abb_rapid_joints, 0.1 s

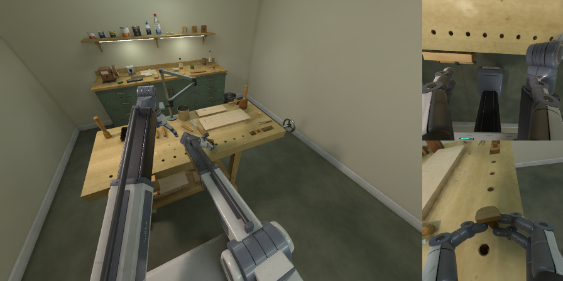R joints -3 79 218 -54 -77 -168, 713 -332 37, 14 -78 -61, -99 -10 -11, 9, tips 0 -16 130, 12 13 131, -12 7 130. L joints -17 109 230 0 -109 107, 639 -10 271, 0 0 -100, 0 -100 0, 126, tips 0 75 145, 12 -74 147, -12 -74 147. Torso joints 715. Camera 38 -33 771, 67 -29 -69, -39 -92 0
T_ROB_R: MoveAbsJ [-2.6,79.4,218.0,-53.6,-77.4,-168.2], vmax, fine, tool0;
T_ROB_R: g_MoveTo 8.9;
T_ROB_R: Set_thumb [0.0,-16.0,130.1];
T_ROB_R: Set_index [11.5,12.5,131.4];
T_ROB_R: Set_middle [-11.5,7.4,130.3];
T_ROB_L: MoveAbsJ [-17.1,108.9,230.3,0.0,-109.0,107.0], vmax, fine, tool0;
T_ROB_L: g_MoveTo 126.1;
T_ROB_L: Set_thumb [0.0,75.2,145.4];
T_ROB_L: Set_index [11.5,-74.1,146.5];
T_ROB_L: Set_middle [-11.5,-74.1,146.5];
Set_torso [715.0];

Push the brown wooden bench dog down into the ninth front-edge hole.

T_ROB_R: MoveAbsJ [-2.3,79.5,220.9,-51.3,-79.0,-168.2], vmax, fine, tool0;
T_ROB_R: g_MoveTo 0.0;
T_ROB_R: Set_thumb [0.0,-8.0,125.1];
T_ROB_R: Set_index [11.5,0.6,124.4];
T_ROB_R: Set_middle [-11.5,8.9,131.7];
